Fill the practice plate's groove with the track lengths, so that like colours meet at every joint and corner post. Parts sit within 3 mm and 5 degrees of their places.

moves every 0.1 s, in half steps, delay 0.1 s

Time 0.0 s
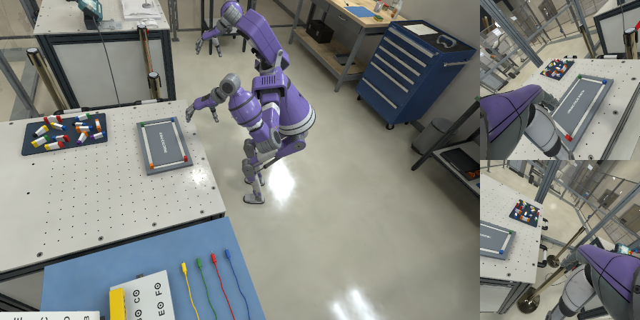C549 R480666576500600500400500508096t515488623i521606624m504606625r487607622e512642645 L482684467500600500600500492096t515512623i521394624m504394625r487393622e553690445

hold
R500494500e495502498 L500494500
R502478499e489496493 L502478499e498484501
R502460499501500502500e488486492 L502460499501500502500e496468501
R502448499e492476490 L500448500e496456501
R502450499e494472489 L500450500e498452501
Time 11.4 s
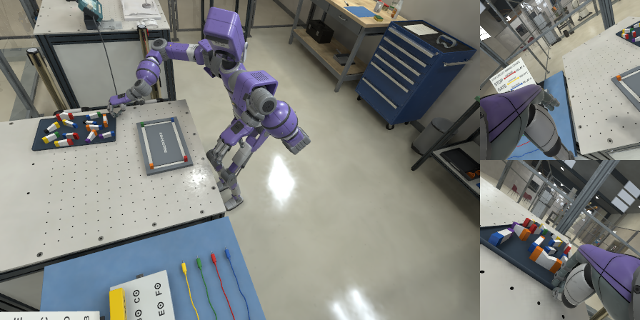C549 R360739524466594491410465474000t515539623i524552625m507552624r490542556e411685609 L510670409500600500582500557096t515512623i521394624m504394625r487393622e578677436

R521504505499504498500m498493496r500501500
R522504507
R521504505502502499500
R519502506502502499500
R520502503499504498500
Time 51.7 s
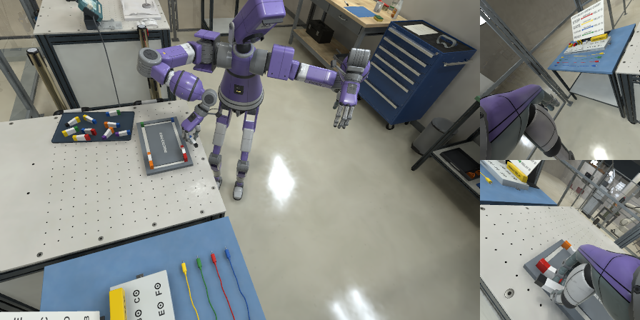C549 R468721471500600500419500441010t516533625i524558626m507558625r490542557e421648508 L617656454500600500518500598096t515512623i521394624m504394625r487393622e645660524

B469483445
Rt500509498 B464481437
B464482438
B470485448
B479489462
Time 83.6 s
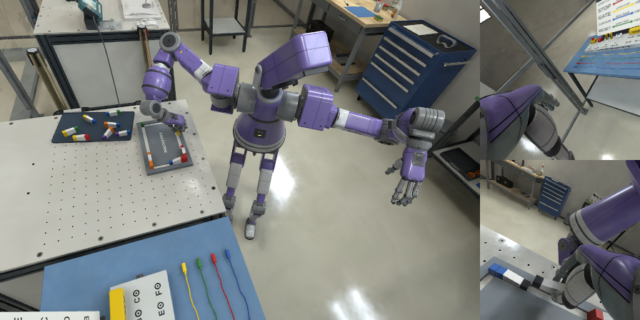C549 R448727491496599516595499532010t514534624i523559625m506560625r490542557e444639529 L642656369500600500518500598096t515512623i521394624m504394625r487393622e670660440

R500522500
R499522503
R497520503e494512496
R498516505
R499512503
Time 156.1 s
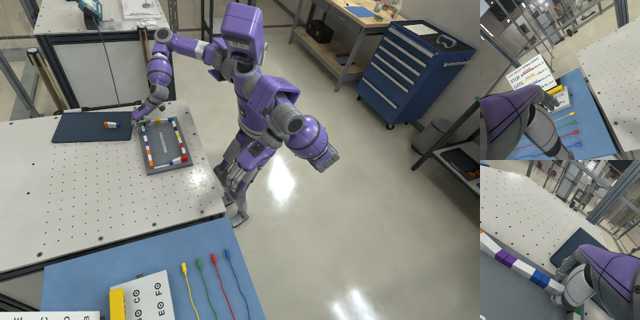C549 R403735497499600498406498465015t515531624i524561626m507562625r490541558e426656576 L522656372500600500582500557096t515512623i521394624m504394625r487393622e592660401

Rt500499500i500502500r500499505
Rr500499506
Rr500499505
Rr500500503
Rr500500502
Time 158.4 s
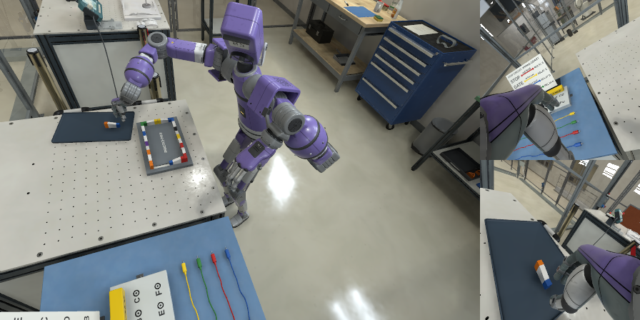C549 R375722502491599492433500574027t515526625i524568626m507568625r490540566e421654555 L522656372500600500582500557096t515512623i521394624m504394625r487393622e592660401

R449514507498564505500
R457520506498554505500
R470526505500538504500
R481524505500524504500
hold
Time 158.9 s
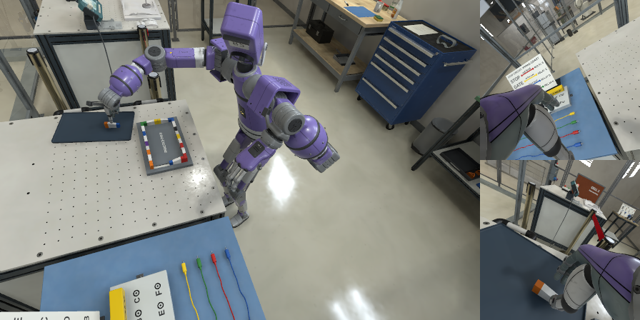C549 R364727503485599496478501598027t515526625i524568626m507568625r490540566e422661537 L522656371500600500582500557096t515512623i521394624m504394625r487393622e592660401

R496502501501504502500
hold
R500500500
hold
R502504499
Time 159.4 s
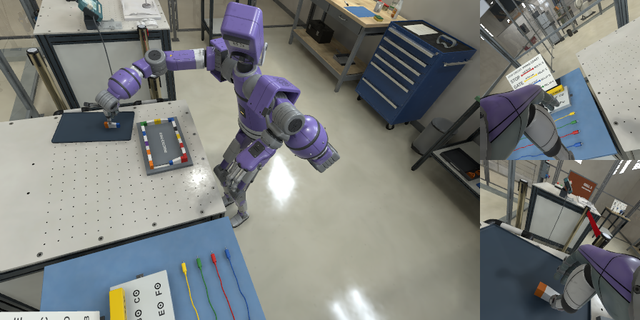C549 R362728504483599497484500599027t515526625i524568626m507568625r490540566e422662535 L522656372500600500582500557096t515512623i521394624m504394625r487393622e592660401

R504512499
R503522497
R501530497500498500500
R500532500t500502500i500498500m500498500
R500524500t501507499i500496499m500497499r500500499
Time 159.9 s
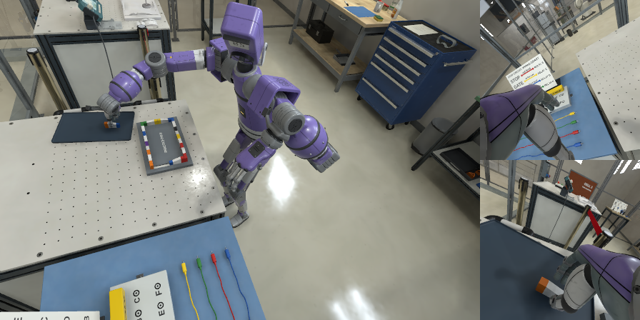C549 R363733503483599497483500599027t515526625i524568626m507568625r490540566e422664534 L522656371500600500582500557096t515512623i521394624m504394625r487393622e592660401

R500514500t500503500i500497500m500498500r500500501
R500506500t500502500i500498500r500500501
R500502500t500505499i499497500m500498500r500500499
Rt500502500i500497500m500496500r500501500
Rt500504500i500495500m500495500
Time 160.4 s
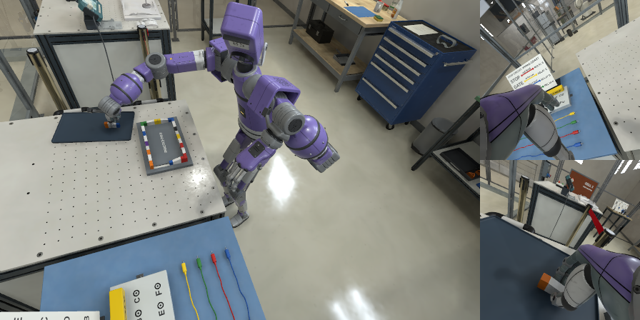C549 R363736504483599497483500599017t515532624i523563625m507565625r490540566e423666533 L522656372500600500582500557096t515512623i521394624m504394625r487393622e592660401

Ri500495500m500495500r500500501
Rt500503500i500494500m500495500
Rt500499500i500499500m500495500
Rt500503499i500498499m500499499
Rt501508497i499497498m499498498r500500497
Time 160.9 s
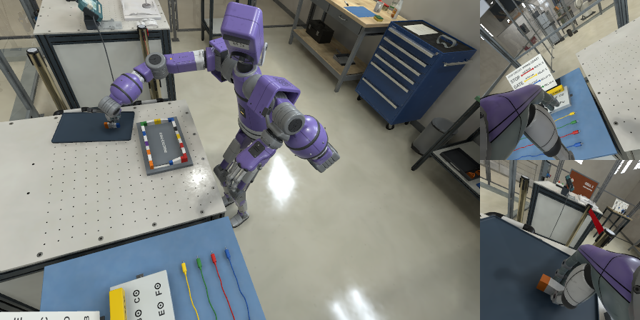C549 R363736504483599497483500599012t515532625i524559626m507559626r490540566e423666533 L522656372500600500582500557096t515512623i521394624m504394625r487393622e592660401

Rt501509498
Ri499496499r500500497
Rr500500497
Rt500507498r500500497
Rr500500497
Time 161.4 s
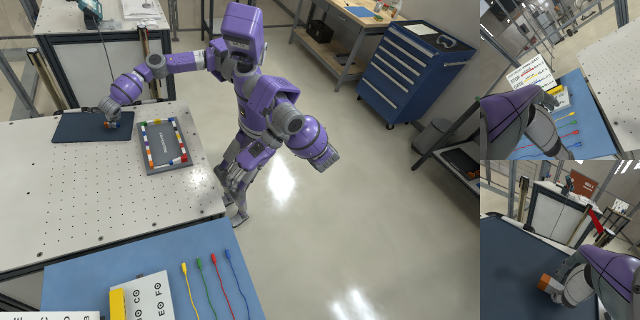C549 R363736504483599497483500599010t515534624i524559626m506559625r490540562e423666533 L522656372500600500582500557096t515512623i521394624m504394625r487393622e592660401

hold
R500498500r500501497
R500484500
R500464500
R500442500
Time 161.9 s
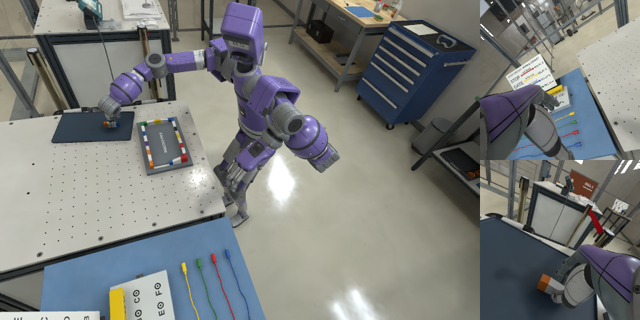C549 R363734504483598497483500599010t515534624i524559626m506560625r490541558e423666534 L522656372500600500582500557096t515512623i521394624m504394625r487393622e592660401

R504428499
R523426483
R549436460500496500500e498458501
R573460438500494500500e501470487
R589478425500494500500e506468470
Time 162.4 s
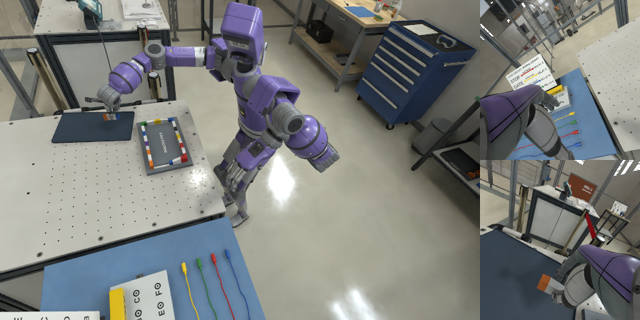C549 R369717498482598496481500598010t515534624i524559626m506560625r490541558e422656537 L522656372500600500582500557096t515512623i521394624m504394625r487393622e592660401

R597494418501492497500e512466453
R598498420501492497500e516468447
R599500417499492498500e521468436
R596500421500494500500e524478435
R599500417500494500500e532480426
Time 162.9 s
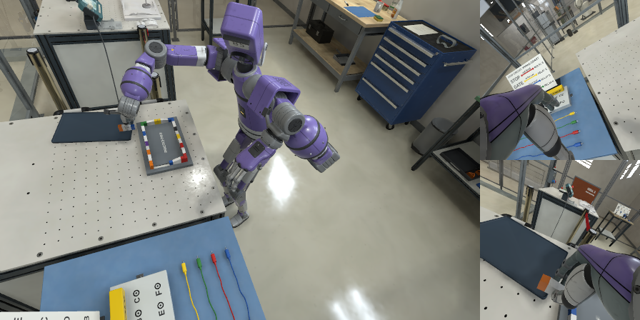C549 R394716478483598495475500597010t515534624i524559626m506560625r490541558e425648526 L522656372500600500582500557096t515512623i521394624m504394625r487393622e592660401

R598500420499492498500e534484427
R600500419499492498500e539492423
R598502420499492498500
R598502420500492500500
R597508423500492500500e548532428
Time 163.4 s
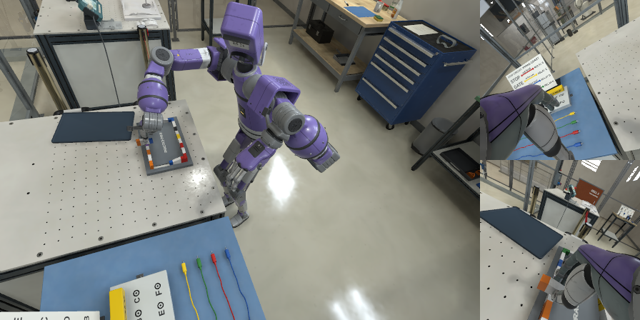C549 R420716457483598494468500595010t515534624i524559626m506560625r490541558e434645507 L522655372500600500582500557096t515512623i521394624m504394625r487393622e592660401

R586516429500494500500e543556439
R572528441499496498500e537572452
R546536463e527566469
R521536481500498500500e516544485
R505526496
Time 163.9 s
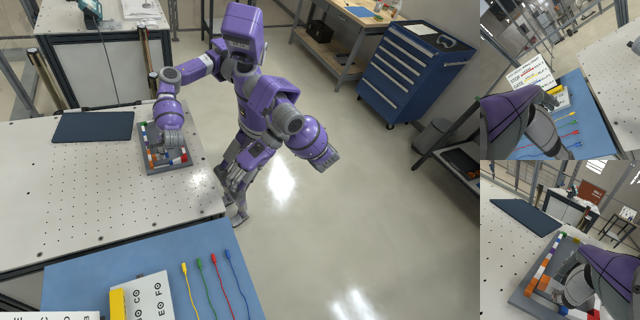C549 R438722442484599494465500593010t515534624i524559626m506560625r490541558e445658492 L522656371500600500582500557096t515512623i521394624m504394625r487393622e592660401

R502510499498498501500
hold
hold
R498500501
R498504501501504502500
